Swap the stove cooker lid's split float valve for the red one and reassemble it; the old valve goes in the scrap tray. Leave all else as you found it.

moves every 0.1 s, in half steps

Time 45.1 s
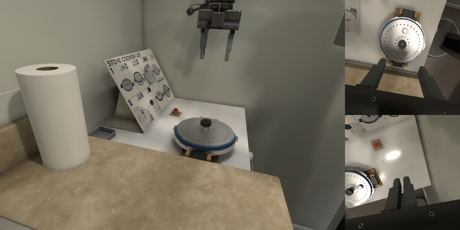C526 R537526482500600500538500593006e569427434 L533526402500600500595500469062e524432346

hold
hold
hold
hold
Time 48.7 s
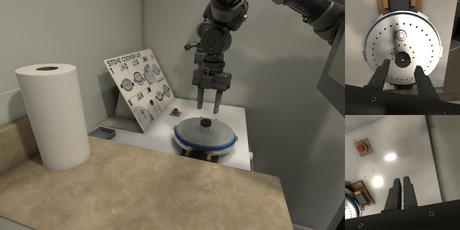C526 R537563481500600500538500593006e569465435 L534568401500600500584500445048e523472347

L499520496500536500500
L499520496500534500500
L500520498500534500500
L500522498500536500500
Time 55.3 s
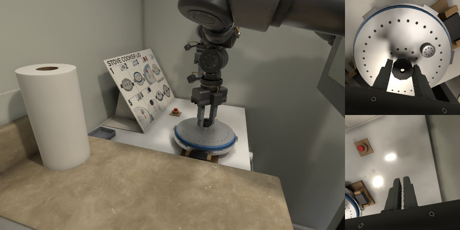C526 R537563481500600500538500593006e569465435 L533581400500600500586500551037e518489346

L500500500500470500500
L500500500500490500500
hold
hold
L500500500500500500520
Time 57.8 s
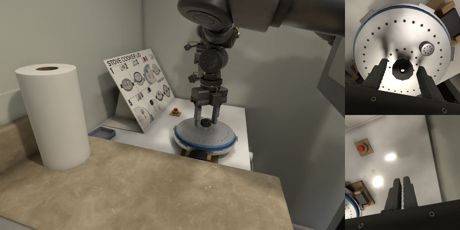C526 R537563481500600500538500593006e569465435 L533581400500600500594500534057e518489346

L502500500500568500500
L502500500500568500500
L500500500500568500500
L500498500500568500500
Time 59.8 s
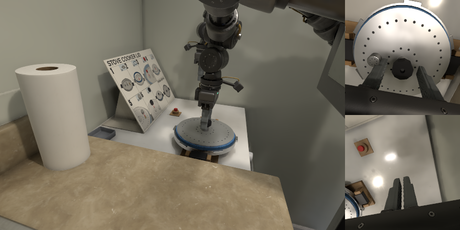C526 R537563481500600500538500593006e569465435 L533581400500600499460499408057e521480349

L500500500500568500500
L502500500500568500500
L502500500500570500500
L502500500500556500500
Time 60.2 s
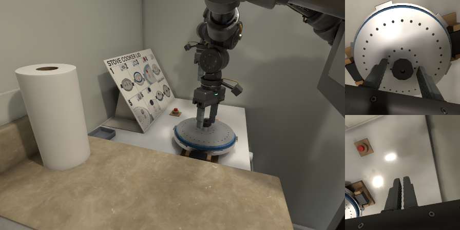C526 R537563481500600500538500593006e569465435 L533581400500600499427499432057e522478350

hold
hold
hold
hold
L498500500
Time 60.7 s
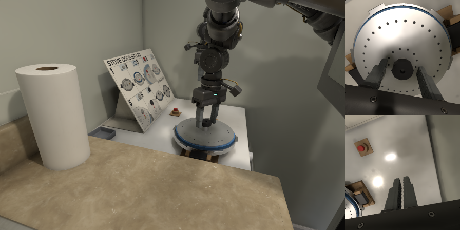C526 R537563481500600500538500593006e569465435 L533581400500600500419499442057e522478350

hold
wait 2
L502500500500502500493
hold
hold
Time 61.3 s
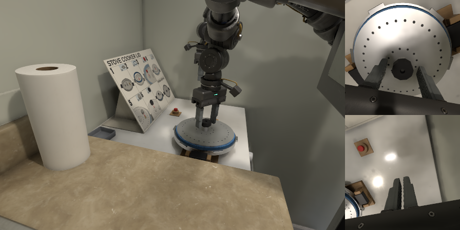C526 R537563481500600500538500593006e569465435 L533581400500600500418499442055e522478350

hold
L500498500500500500493
hold
L500500500500500500493
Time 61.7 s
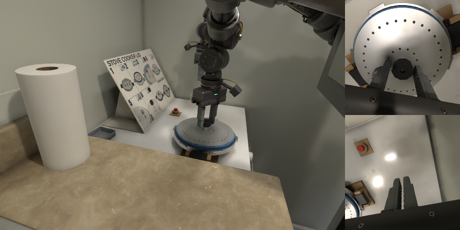C526 R537563481500600500538500593006e569465435 L533581400500600499418499442043e522477350

hold
L500500500500500500493
hold
L500500500500500500493
L500500500500500500504
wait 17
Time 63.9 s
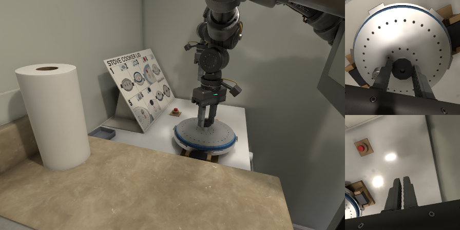C526 R537563481500600500538500593006e569465435 L533581400500600499418499442037e522477350

L500500500500482500500
L500500500500450500500
L500500500500424500500
L500500500500414500500
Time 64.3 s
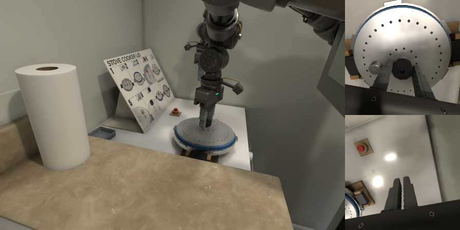C526 R537563481500600500538500593006e569465435 L533581400500600499444499417037e521479349

L500500500500412500500
L500500500500412500500
L500500500500412500500
L500500500500412500500
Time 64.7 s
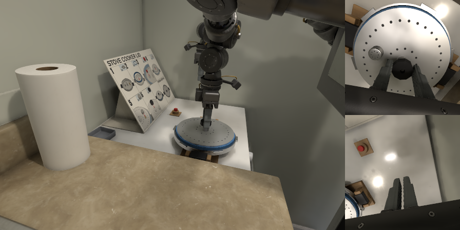C526 R537563481500600500538500593006e569465435 L533581400500600499500499400037e520483348

L500500500500410500500
L500500500500412500500
L500500500500412500500
L500500500500412500500
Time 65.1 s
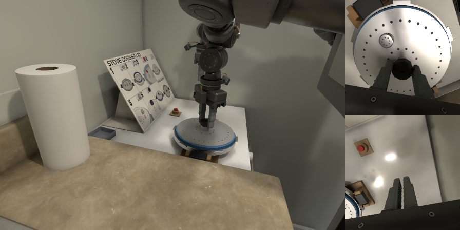C526 R537563481500600500538500593006e569465435 L533581400501600500556499417037e518487346

L500500500500410502500
L500500500500412502500
L500500500500412500500
L500500500500412500500
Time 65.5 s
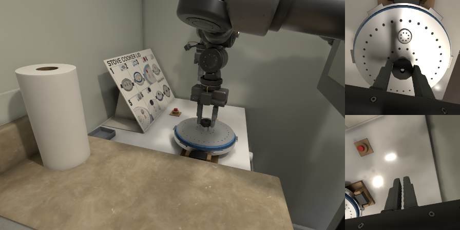C526 R537563481500600500538500593006e569465435 L533581400500600500593499464037e517491346

L500500500500412500500
L500500500500412500500
L500500500500412500500
L500500500500412502500
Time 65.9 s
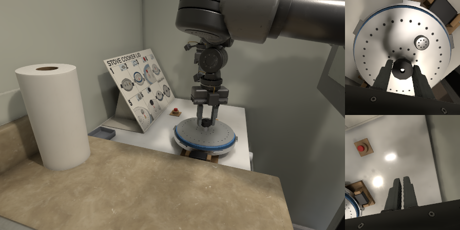C526 R537563481500600500538500593006e569465435 L533581400500600500597500522037e517495345

L500500500500412502500
L500500500500430500500
L500500500500462500500
L500500500500488500500
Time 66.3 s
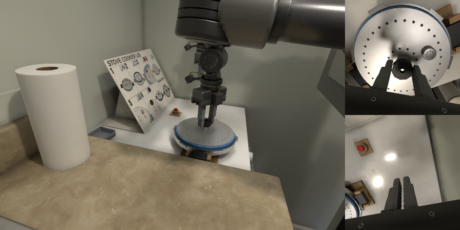C526 R537563481500600500538500593006e569465435 L533581400500600500582500558037e516497344

hold
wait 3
L500498500e500490502
hold
L500500500
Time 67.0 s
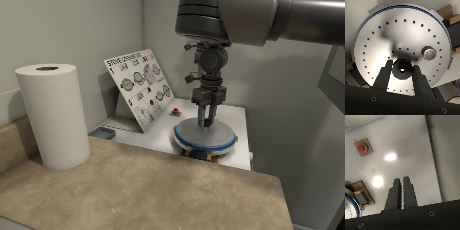C526 R537563481500600500538500593006e568464435 L533581400500600500581500558037e516496345

hold
hold
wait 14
L500500500500500500520
hold
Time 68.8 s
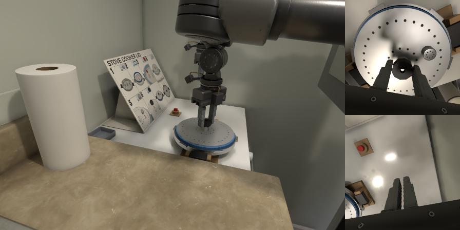C526 R537563481500600500538500593006e568464435 L533581400500600500581500558039e516496345

hold
hold
hold
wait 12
L500500500500512500500
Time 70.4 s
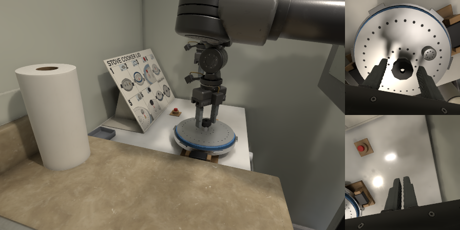C526 R537563481500600500538500593006e568464435 L533581400500600500582500558057e516496345

L500500500500536500500
L500500500500558500500
L502498500500568500500
L502498500500568500500
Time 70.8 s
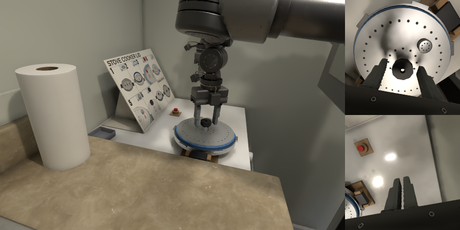C526 R537563481500600500538500593006e568464435 L533580400500600500597500523057e516495345

L502500500500568500500
L500500500500568500500
L500500500500568500500
L500500500500568500500
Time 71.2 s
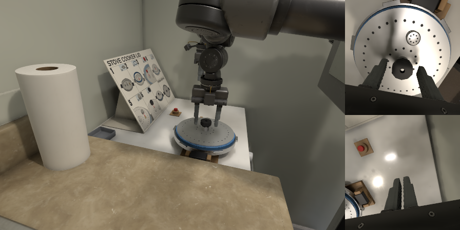C526 R537563481500600500538500593006e568464435 L533581400501600500597499478057e517494345

L500500500500568500500
L500500500500568500500
L500500500500568500500
L500500500500568500500
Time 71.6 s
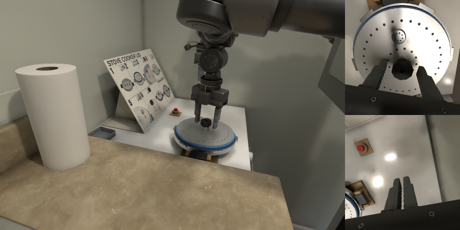C526 R537563481500600500538500593006e568464435 L533581400500600500577499436057e517492346

L500500500500568500500
L500498500500568500500
L500498498500570500500
L500500498500568500500
